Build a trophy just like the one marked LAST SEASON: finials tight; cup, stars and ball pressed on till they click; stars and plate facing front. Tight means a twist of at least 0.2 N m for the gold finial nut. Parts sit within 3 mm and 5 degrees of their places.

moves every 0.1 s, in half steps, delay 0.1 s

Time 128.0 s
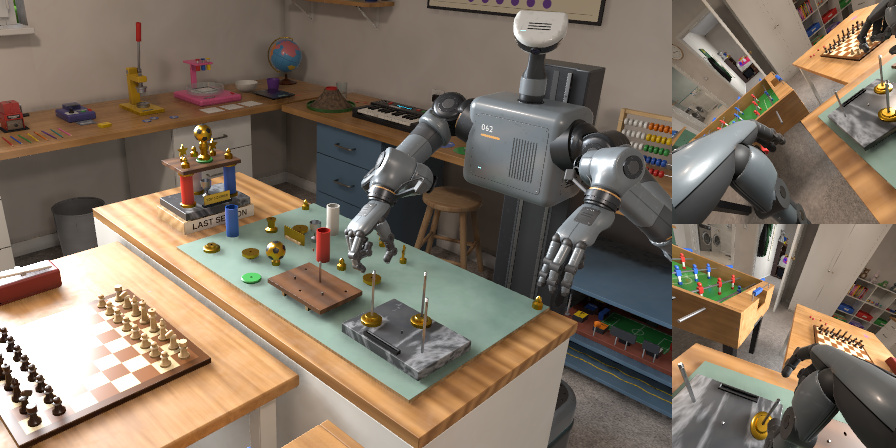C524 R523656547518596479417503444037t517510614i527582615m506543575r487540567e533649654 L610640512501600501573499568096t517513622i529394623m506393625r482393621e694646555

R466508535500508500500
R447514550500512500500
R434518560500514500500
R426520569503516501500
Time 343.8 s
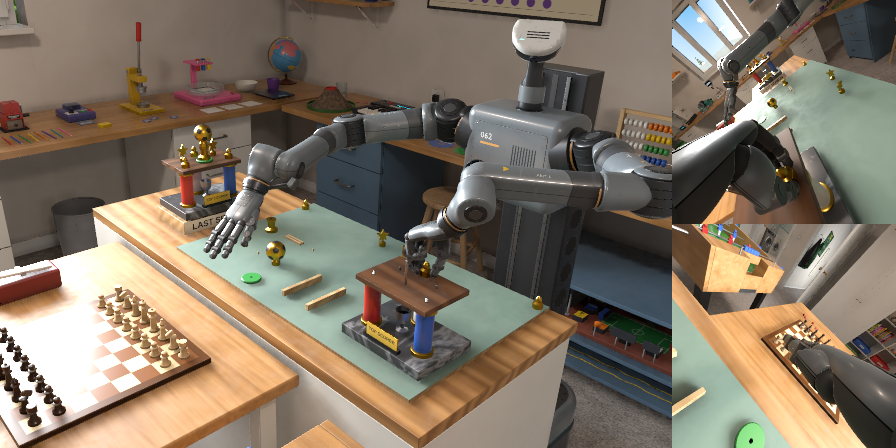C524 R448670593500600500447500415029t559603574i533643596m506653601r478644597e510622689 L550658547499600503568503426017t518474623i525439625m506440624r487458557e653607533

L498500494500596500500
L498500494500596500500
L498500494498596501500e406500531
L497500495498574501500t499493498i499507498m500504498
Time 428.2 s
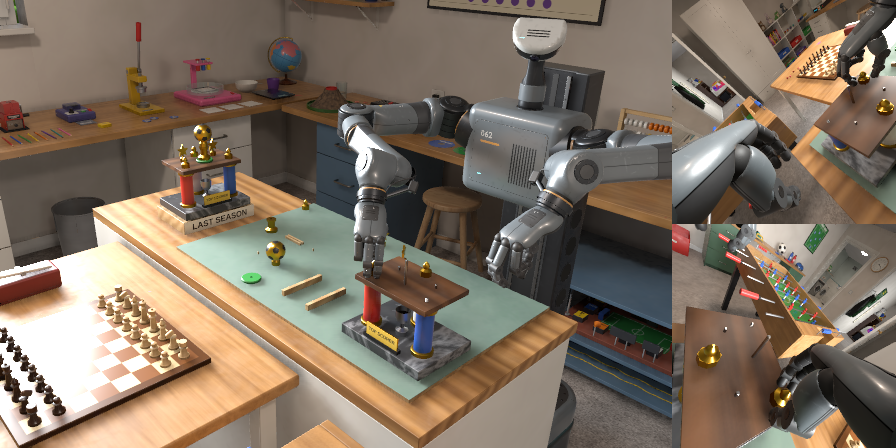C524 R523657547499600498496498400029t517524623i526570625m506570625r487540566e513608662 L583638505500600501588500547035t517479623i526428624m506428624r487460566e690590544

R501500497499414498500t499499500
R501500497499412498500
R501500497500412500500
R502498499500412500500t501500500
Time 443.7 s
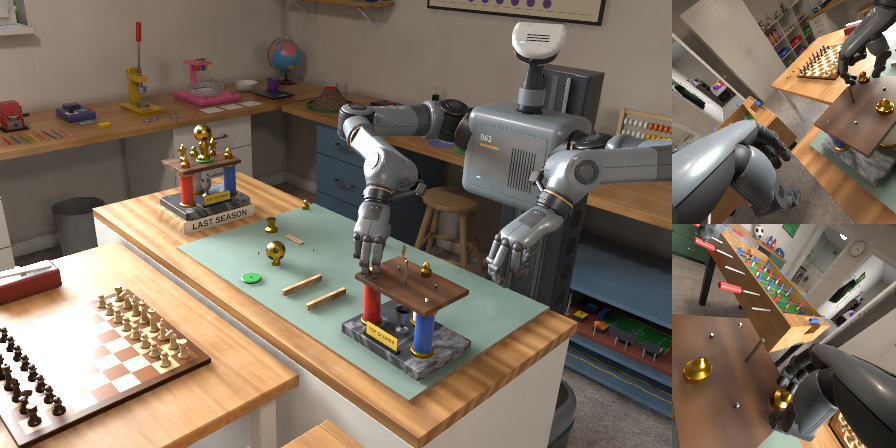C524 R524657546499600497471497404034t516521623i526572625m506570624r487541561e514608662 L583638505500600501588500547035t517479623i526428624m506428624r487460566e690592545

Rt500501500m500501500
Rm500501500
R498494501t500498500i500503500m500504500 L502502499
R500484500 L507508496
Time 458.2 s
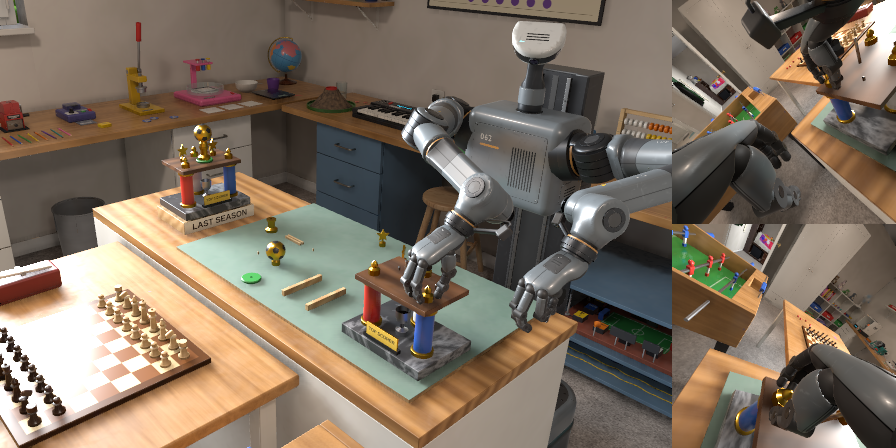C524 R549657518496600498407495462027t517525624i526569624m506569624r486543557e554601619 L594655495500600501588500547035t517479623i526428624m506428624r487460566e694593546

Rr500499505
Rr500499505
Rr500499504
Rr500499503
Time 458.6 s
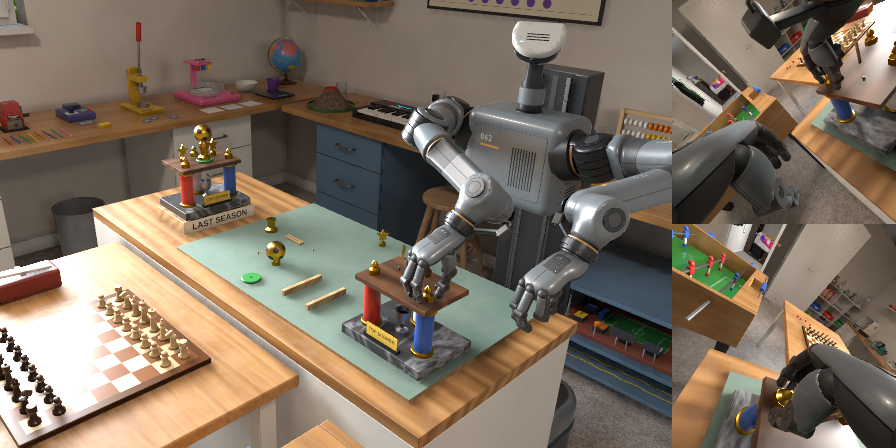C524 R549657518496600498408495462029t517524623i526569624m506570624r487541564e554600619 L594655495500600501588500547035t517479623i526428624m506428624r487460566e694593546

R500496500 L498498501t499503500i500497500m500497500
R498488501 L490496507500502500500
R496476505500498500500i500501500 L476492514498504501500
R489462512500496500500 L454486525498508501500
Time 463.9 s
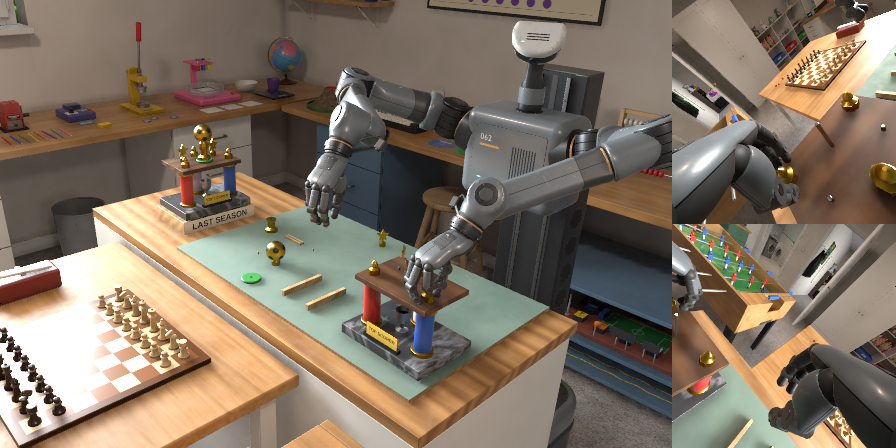C524 R498638569500600500447500415030t517524624i526570624m506570624r487540567e513588682 L547657518498600499586502550030t517477624i526431625m506430625r487460566e656583538

L498500501500406500500
L498500501500406500500e425488514
L498500501500406500500
L500498500499406498500t500496500i500502500m500503500
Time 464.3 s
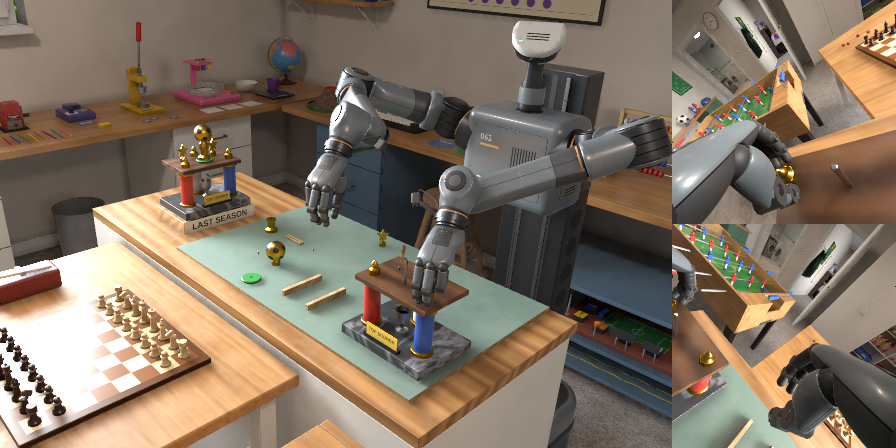C524 R498638569500600500447500415030t517524624i526570624m506570624r487540567e513588682 L547657518499600499534502594030t517477624i526430624m506430625r487460566e644582539

L501500502499406498500t500494500i500504500m500505500e410506526
L501502502501412497500t500494500m500505500
L499500503501446497500t500500499i500504500m500506500
L500500500502480499500t501501500i500504501m500506500
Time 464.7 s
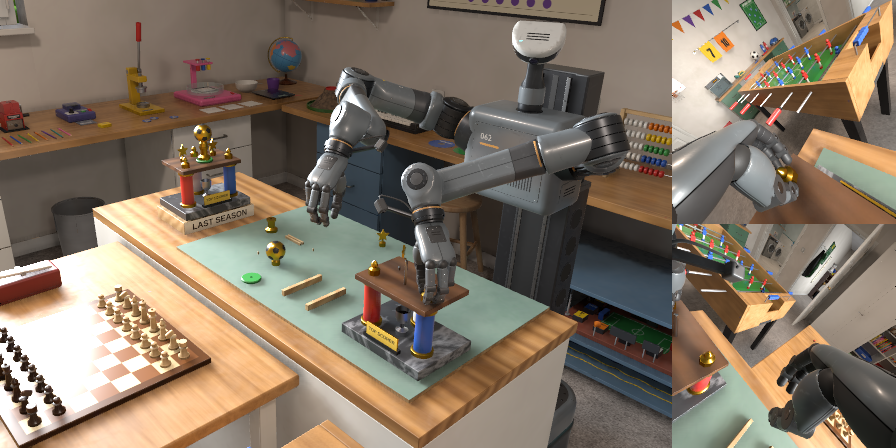C524 R498638569500600500447500415030t517524624i526570624m506570624r487540567e513588682 L547657518501600498466502594023t516474624i525434624m506435625r487460566e627584545

L502500499i500504500m500501499
L501502502500508500500i499505500
L499502503499542498500
L498500501500578500500t500492498i500504499m500505499r500500499e568482479
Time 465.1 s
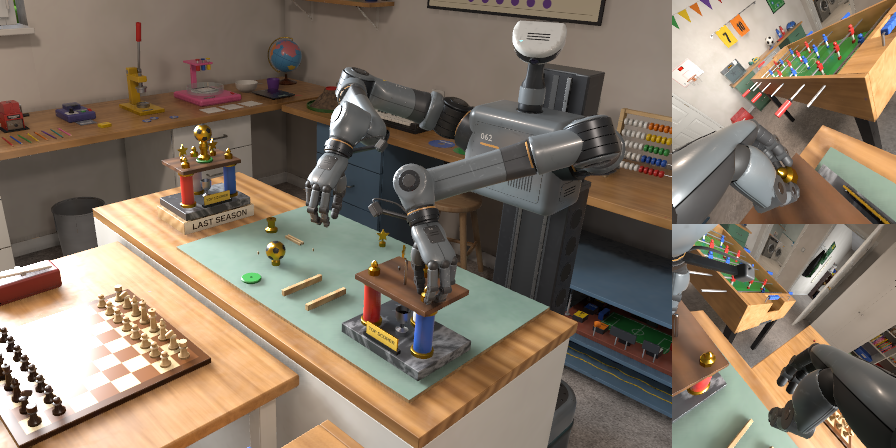C524 R498638569500600500447500415030t517524624i526570624m506570624r487540567e513588682 L547657518501600498460502592022t517475624i525437625m506437625r487460566e625584545

L501498502501596502500t501486497i499507498m500508498r500500497
L503498501500598500500t501481495i499509497m500510497
L503498501500598500500m500510496r500500497e589500482
L503498501501598502500t500481494i499510496m500510496r500500497
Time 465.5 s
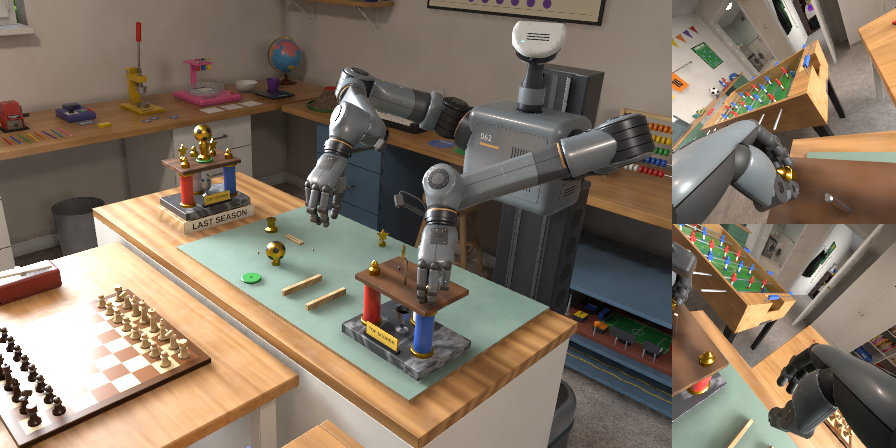C524 R498638569500600500447500415030t517524624i526570624m506570624r487540567e513588682 L547657519500600498534502594017t518473624i525439625m506438625r487460564e646582539

R500500500 L502498499501598502500r500500497
L503498498501596502500i499509497r500500497e551502497
L503498498501584502500e527490504
L502498496499570503500r500499497
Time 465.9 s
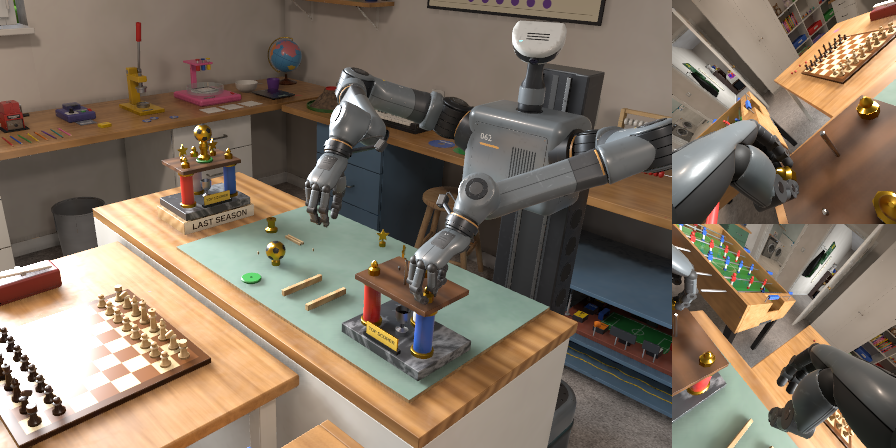C524 R498638569500600500447500415030t517524624i526570624m506570624r487540567e513588682 L547657519498600499588502548017t518472623i525439625m506438625r487460560e656583538

L501498494500564500500
L501498494500564500500e497532488
L499498496500564500500r500499499e497560481
L498498494500568500500e486578478
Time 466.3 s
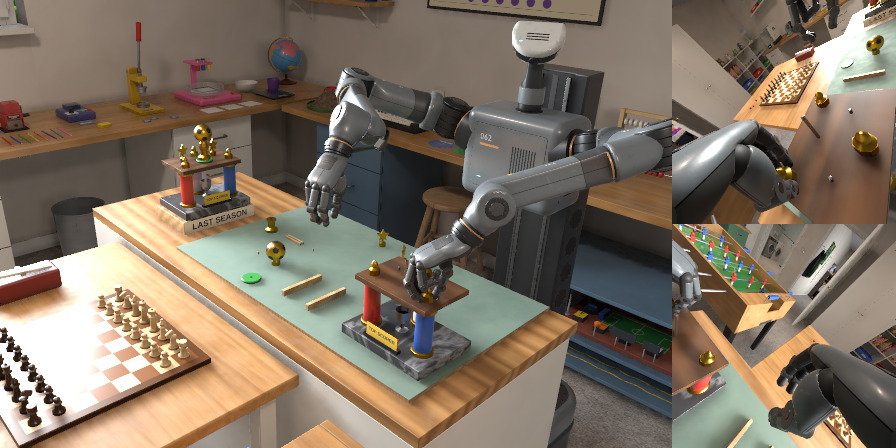C524 R498638569500600500447500415030t517524624i526570624m506570624r487540567e513588682 L547657519498600500600502506017t518472623i525439625m506438624r487459558e657586537

L498498494503580501500
L498498494503592501500
L498498494501598502500
L498498494501598502500
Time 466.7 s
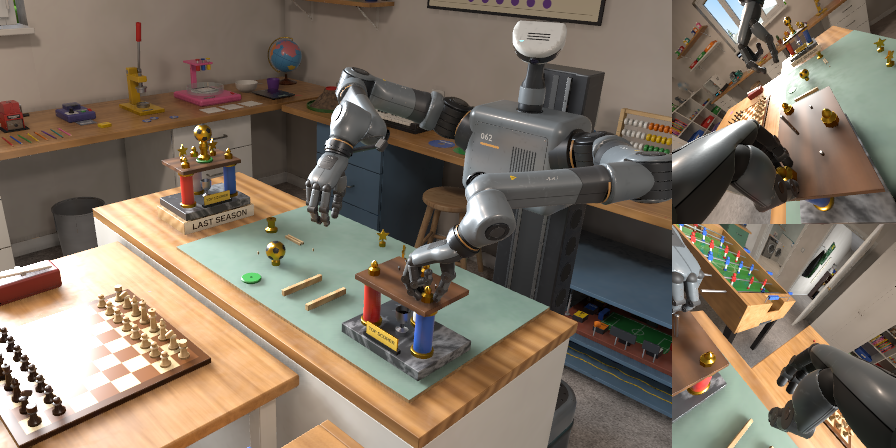C524 R498637569500600500447500415030t517524624i526570624m506570624r487540567e513588682 L547657519498600501580502440017t519472623i525439625m506439624r487458557e644603535

L497498495500594500500
L495498496500588500500t498485496i499509497m500509496r500499499e366506548
L496498498502560499500t499494499i500504499m500504499r500499500
L496498498499524498500t500501500i500501500m500501500r500501500
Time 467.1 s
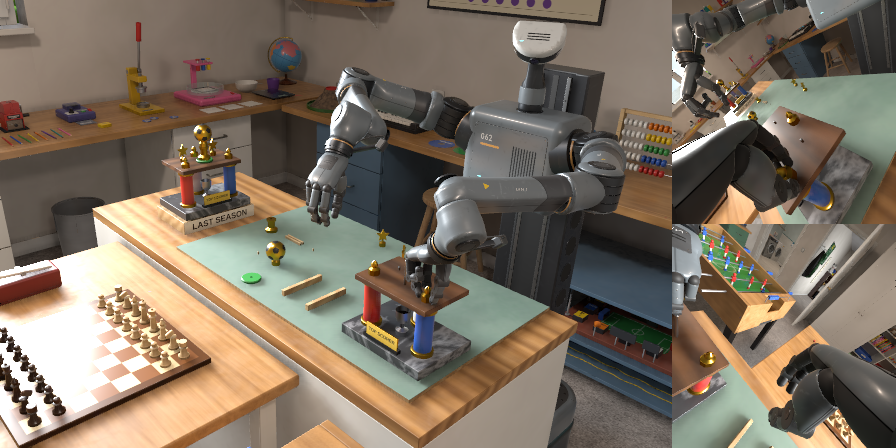C524 R498637569500600500447500415030t517524624i526570624m506570624r487540567e513588682 L548657519498600503531504405017t519472623i525438625m506438625r486458557e625606540

Lt500501500i500499500m500499500r500501501
R500500500 L497498499500500500500t499502500i500499500m500498500
Lt499502499i500499499m500498499
R499500498 Lt499505499i500496499m500496499
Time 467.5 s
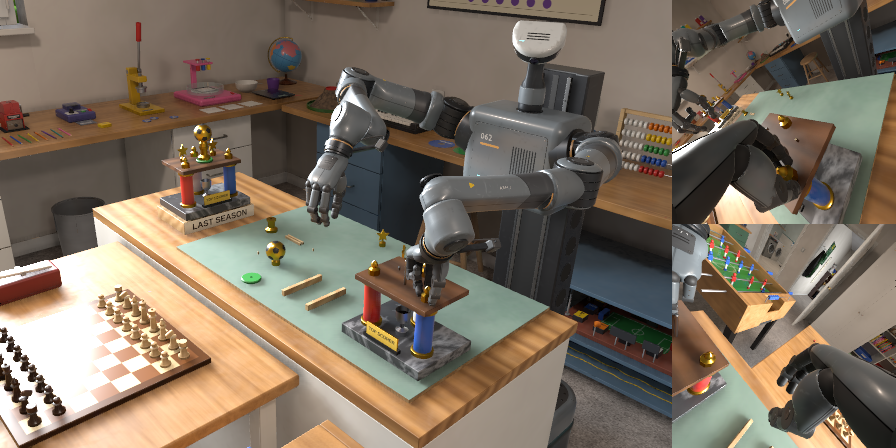C524 R498638569500600500447500415030t517524624i526570624m506570624r487540567e513588682 L548657519499600503520503402021t519474624i525436626m506436625r487458557e619606543

Lt499504500i501493499m500494500r500501504
L500500500r500502506
Lt499499501i500497500r500502506
Lt499498500i500501500r500500505
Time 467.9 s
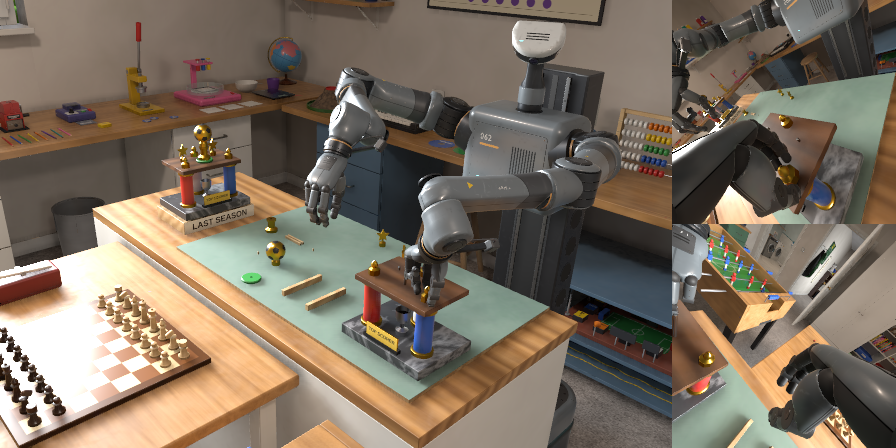C524 R498638569500600500447500415030t517524624i526570624m506570624r487540567e513588682 L547657519499600503520503402032t518478623i526429624m506430625r487460562e619606543

R501500502 Li500501500
Lr500500502
hold
Lr500500501
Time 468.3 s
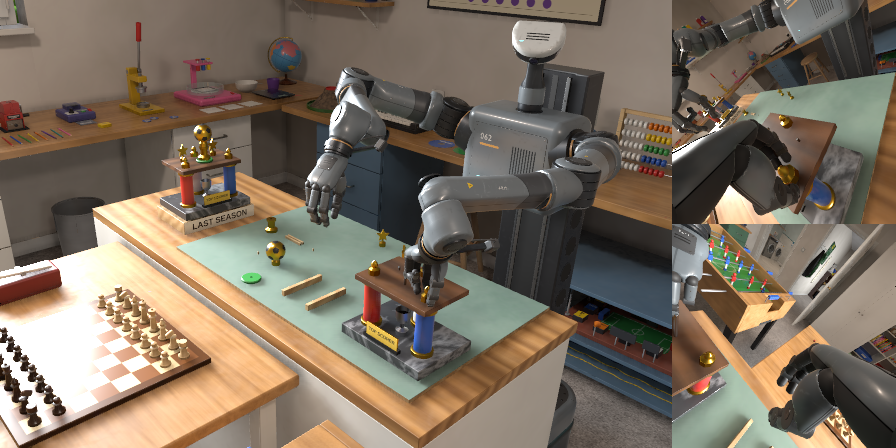C524 R498638569500600500447500415030t517524624i526570624m506570624r487540567e513588682 L547657519499600503520503402030t517476623i526430624m506430625r487460566e619606543

L500500500500498500500
L500500500500468500500e551490476
L500498500500430500500
L506498498500408500500e625470458
L506498498501398502500
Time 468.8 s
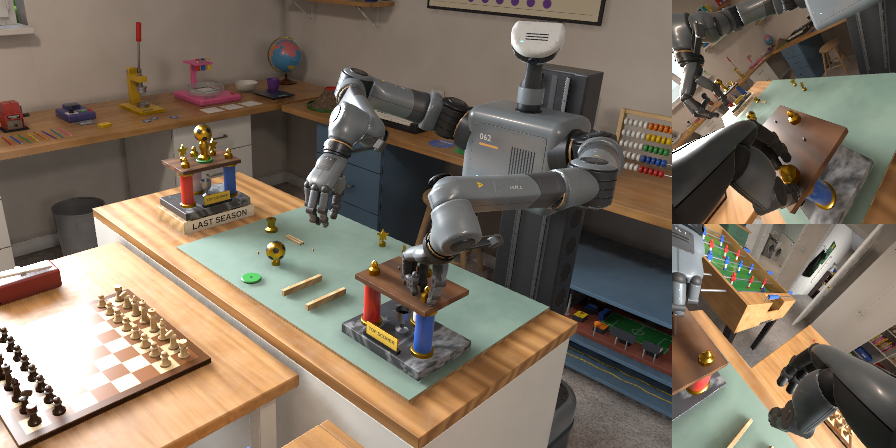C524 R498638569500600500447500415030t517524624i526570624m506570624r487540567e513588682 L546657519499600502545502411030t517476623i526430624m506430625r487460567e630604538

L503500501501400502500
L499500503499406503500e584454500
L499498503499414503500
L501498502501424502500e539450512
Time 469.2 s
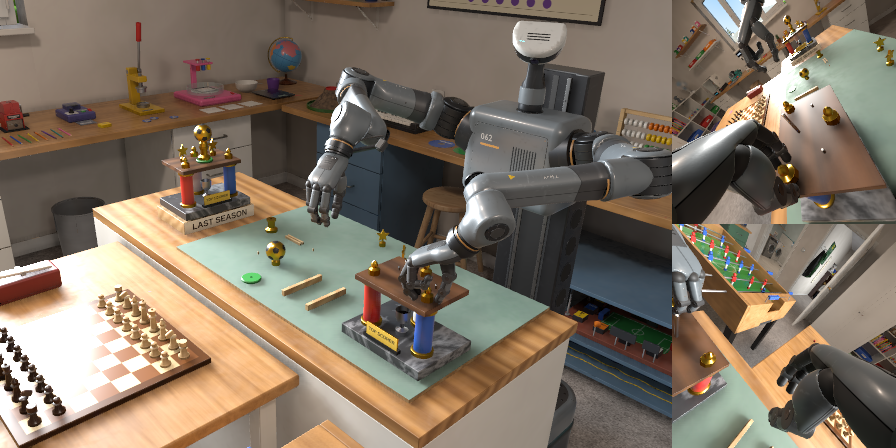C524 R498638569500600500447500415030t517524624i526570624m506570624r487540567e513588682 L547657518499600501593501464030t517476623i526430624m506430625r487460567e652595535

L500500500501430502500
L500500500499432503500
L499500503499432503500e511488505
L499498503499432503500e504516495
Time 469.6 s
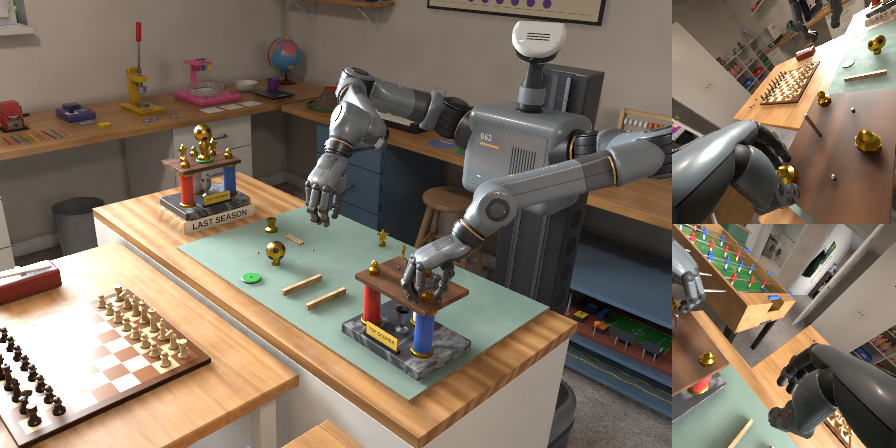C524 R498638569500600500447500415030t517524624i526570624m506570624r487540567e513588682 L547657518498600500598502519030t517476623i526430624m506430625r487460567e658586537

L500500500500428500500
L500500500500414500500
L498500501500402500500
L498500501498398501500e423494508
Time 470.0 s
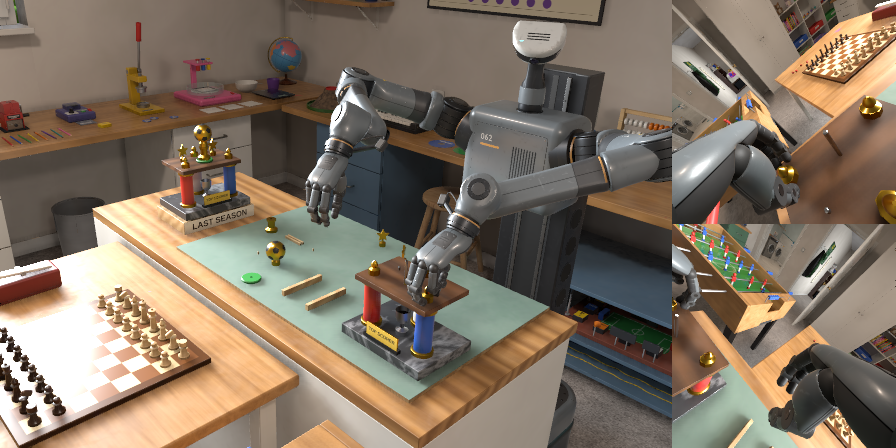C524 R498638569500600500447500415030t517524624i526570624m506570624r487540567e513588682 L547657518499600499572502570030t517476623i526430624m506430625r487460567e655588537

L497500499499396498500
L500498500499396498500
L501500502499396498500t499498500i500503500m500504500e402504526
L501500502501396497500t499496500i500504500m500506500
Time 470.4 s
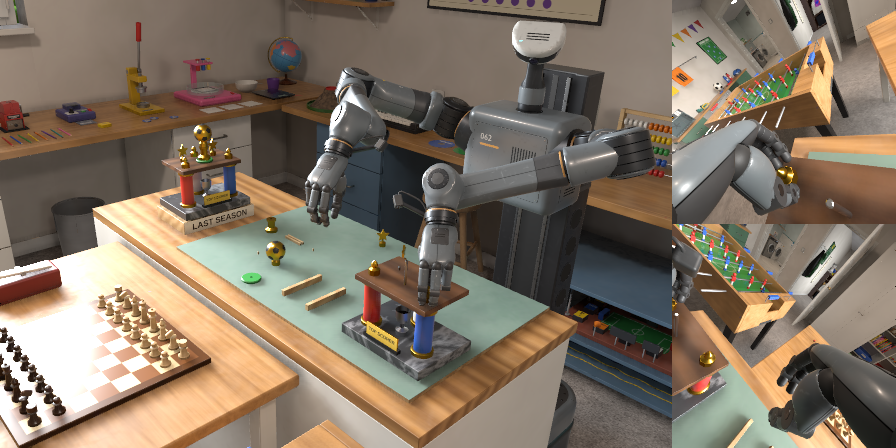C524 R498638569500600500447500415030t517524624i526570624m506570624r487540567e513588682 L547657518499600498501502600030t517476623i526430624m506430625r487460567e637588539

L499498503501406497500t500496500i500504500
L499500503501444497500t500501500i500504500m500506500
Li500504500m500506500
L503502501500498500500i500504500m500501499
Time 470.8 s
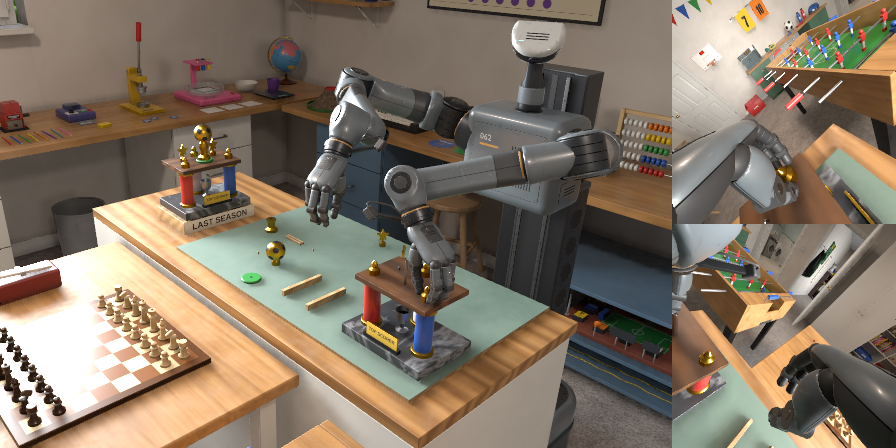C524 R498638569500600500447500415030t517524624i526570624m506570624r487540567e513588682 L547657519502600498442502581023t516474623i525434624m506435625r487460567e621591545

L501502502500510500500i500504500
L498500501500548500500t500499500i500499500m500502499e539482486
L498500501500586500500t501492499i500502499m500506499r500500499
L501498502500602500500t502486497i500506498m500509497r500500497
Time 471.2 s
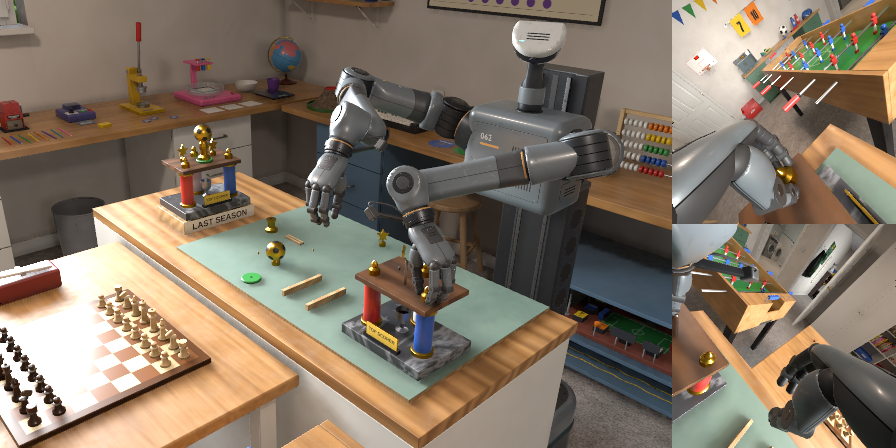C524 R498638569500600500447500415030t517524624i526570624m506570624r487540567e513588682 L547657518502600498455503589023t516476623i525437625m506437625r487460567e624590543

L503498501501604502500t502482495i499508497m500511496e593490474
L500500500501602502500r500500497
L500498500500602500500t500483495i499508498m500510496r500500497e589500486
L502498499500604500500r500500497
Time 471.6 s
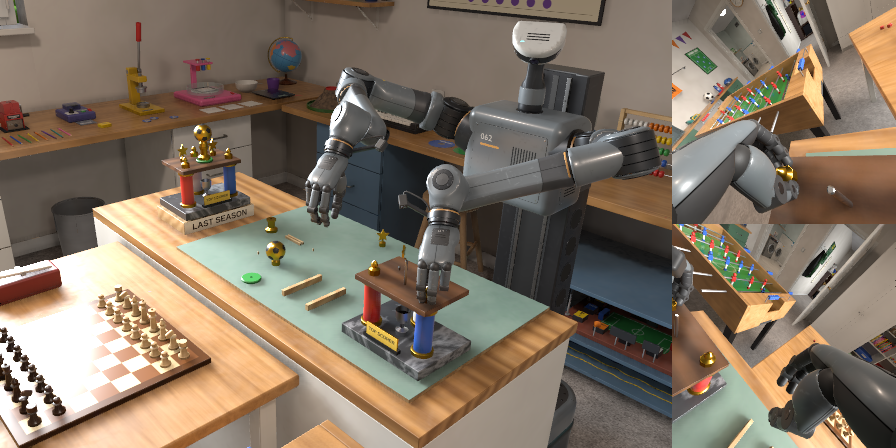C524 R498638569500600500447500415030t517524624i526570624m506570624r487540567e513588682 L547657518500600498540502592018t518473623i525438624m506439625r487460563e649588537

L502498499501600502500r500500497
L502498499501586502500r500500497e540494502
L501500497501574502500
L501500497500568500500t499484495r500499498
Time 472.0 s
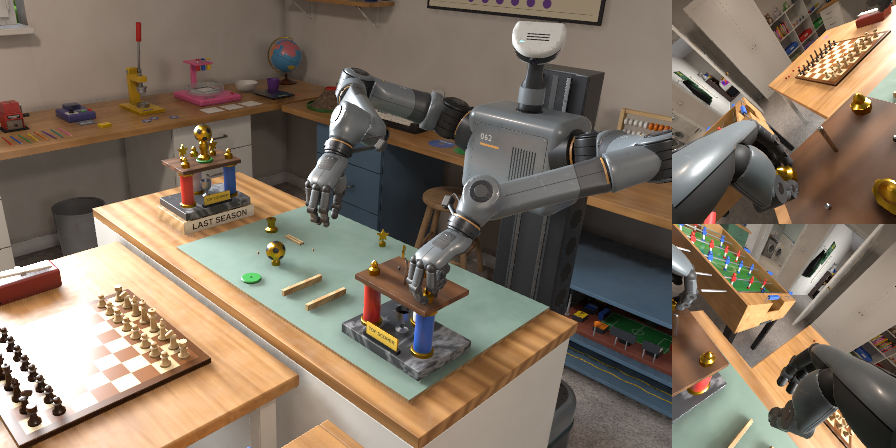C524 R498638569500600500447500415030t517524624i526570624m506570624r487540567e513588682 L547657519498600499587502549017t518472623i525438624m506439625r487460560e658588537

L501498497502566499500
L499498496502566499500e489528491
L499498496500568500500r500499499e485558484
L499498496500578500500e470576484
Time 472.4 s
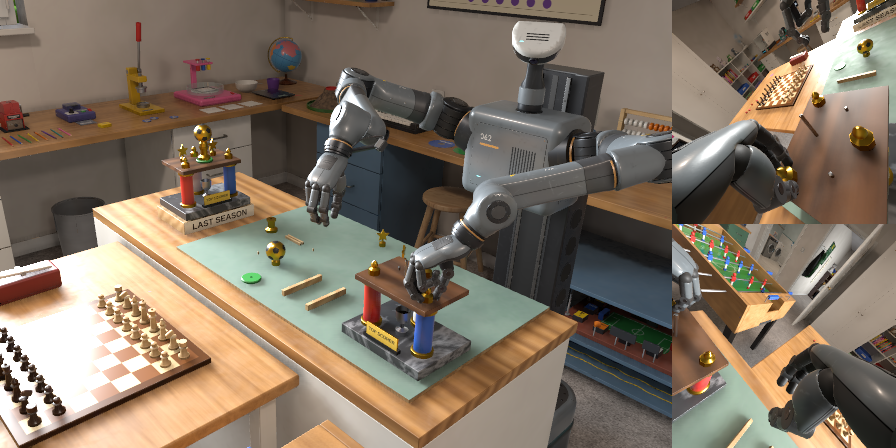C524 R498638569500600500447500415030t517524624i526570624m506570624r487540567e513588682 L547657519498600500600502500018t517473623i525439624m506439625r487459558e658590536

L499498496503588501500
L499498496504596499500
L498500497502600499500
L498500497502600499500
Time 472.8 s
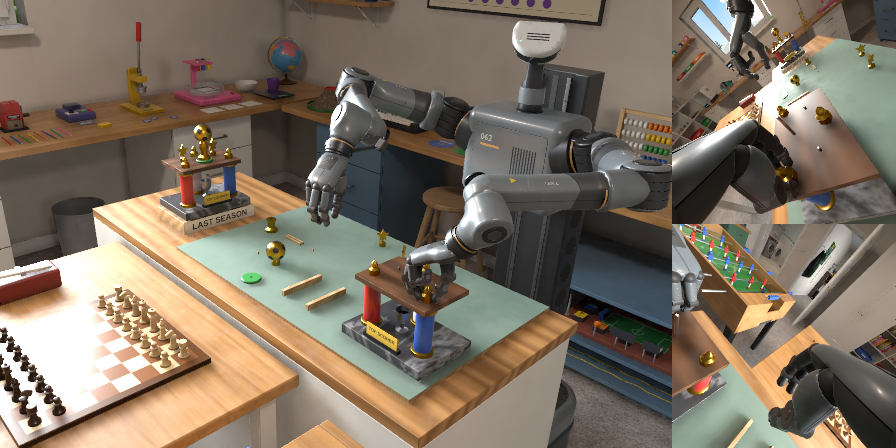C524 R498637569500600500447500415030t517524624i526570624m506570624r487540567e513588682 L547657519498600502573503431018t518473623i525438624m506439625r487458557e641606535

L498500497502594499500e365504546
L498500497501570497500t499492498i500504499m500505498
L497498499501534497500t500501500i500501500m500501500
Li500500499m500499500
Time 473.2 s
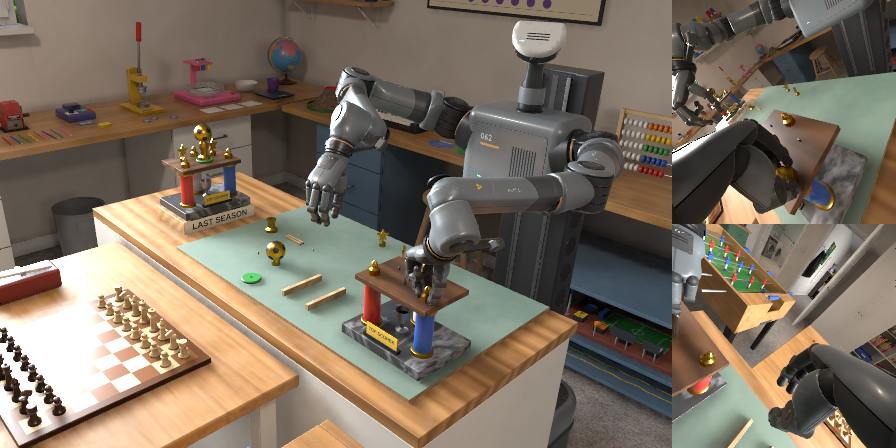C524 R498638569500600500447500415030t517524624i526570624m506570624r487540567e513588682 L547657519499600503522503402018t518473623i525437625m506439625r487458557e620607543

Lt500502500i500499500m500499500
L500500500t500502500i500499500m500498500
Lt500503500i500499500m500498499
Lt499503500i500495499m500492499r500501504
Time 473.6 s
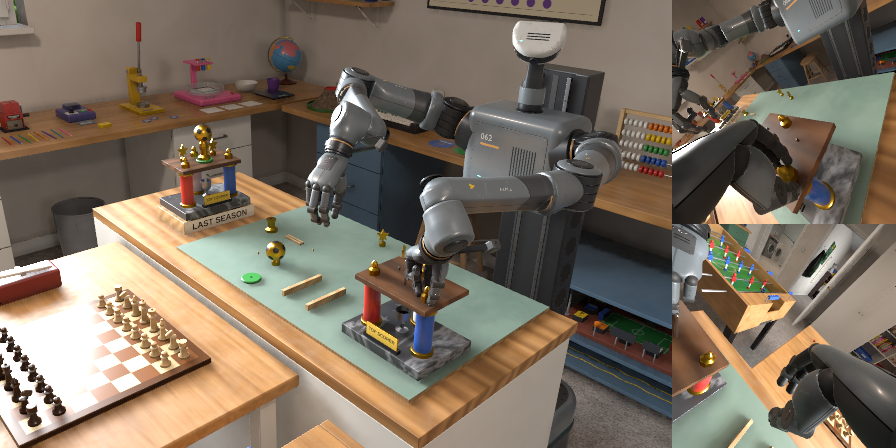C524 R498638569500600500447500415030t517524624i526570624m506570624r487540567e513588682 L547657519499600503520504402023t518475623i525435625m506437625r487458557e619607543

Lt499501500i501494499m500493499r500502506
Li500496500m500496500r500502506
Lr500501505
Li500501500r500500504
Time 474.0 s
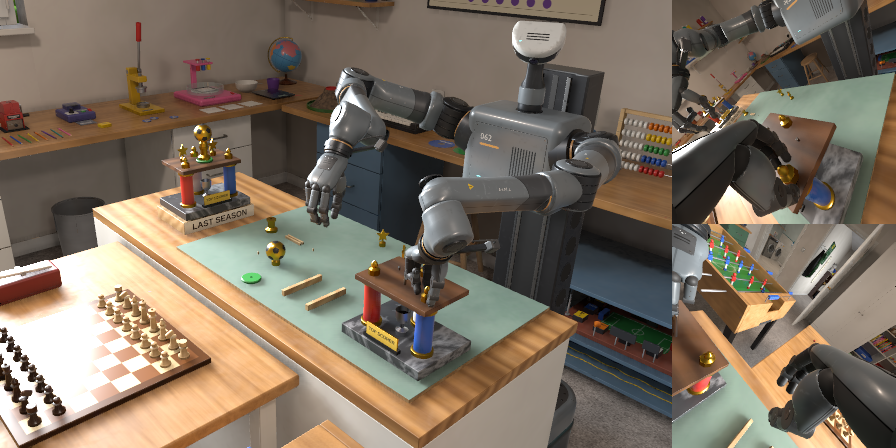C524 R498638569500600500447500415030t517524624i526570624m506570624r487540567e513588682 L547657519499600504520504402031t517477623i526429624m506430624r487460563e619607543

Li500501500
hold
hold
L500500500498460501500e564490467
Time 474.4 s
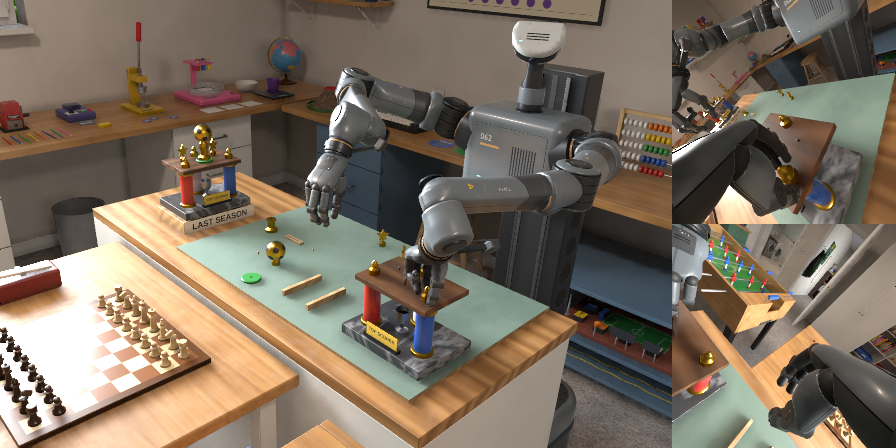C524 R498638569500600500447500415030t517524624i526570624m506570624r487540567e513588682 L547657519499600504520504402030t517477623i526430624m506430625r487460566e619607543

L500500500498420501500
L506500498501404502500
L504496499501398502500e619470474
L501498502501400502500
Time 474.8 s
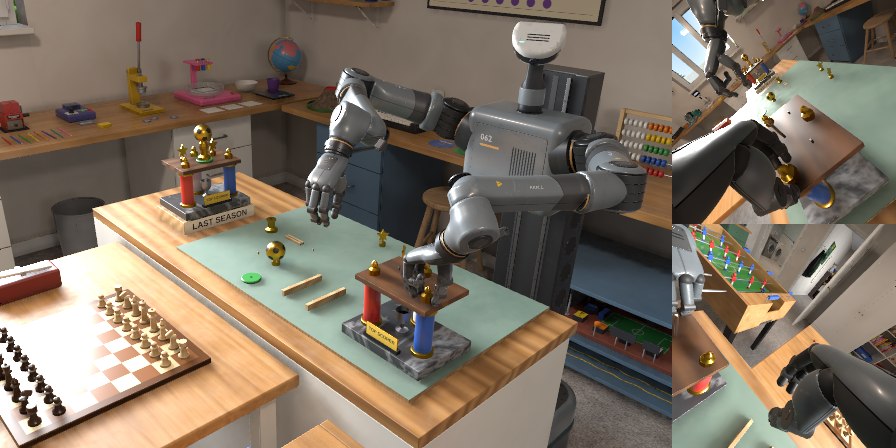C524 R498637568500600500447500415030t517524624i526570624m506570624r487540567e513588682 L547657518499600501577502437030t517477623i526430624m506430625r487460566e645602535

L499498503501406502500e582454501
L499500503501414502500
L500498500499422503500
L501498502499426503500
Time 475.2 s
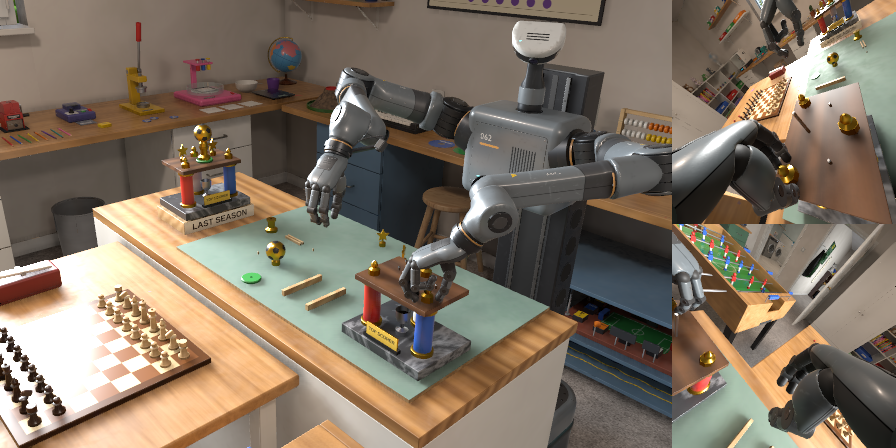C524 R498638569500600500447500415030t517524624i526570624m506570624r487540567e513588682 L547657518499600500600501497030t517477623i526430624m506430625r487460566e657593535

L499498503499428503500
L498500504499428503500e506506498
L497500502499426503500
L498500501498416501500
